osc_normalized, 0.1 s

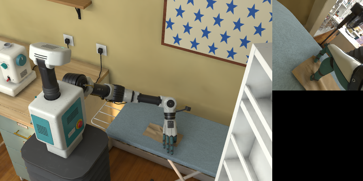R -433 -430 39, -9 0 -100, -40 92 3, 89, tips 10 -7 123, 20 47 121, 4 147 108, -17 140 103, -36 120 88. Camera -783 784 1490, 33 -68 -65, -90 -44 1

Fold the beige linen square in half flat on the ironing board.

[-0.001, 0.000, -0.008, 0.000, 0.000, 0.000, -0.87, 0.000, 0.000, 0.000, 0.000, 0.000, 0.000, 0.000, 0.000, 0.000, 0.000, 0.000, 0.000, 0.000, 0.000, 0.000]
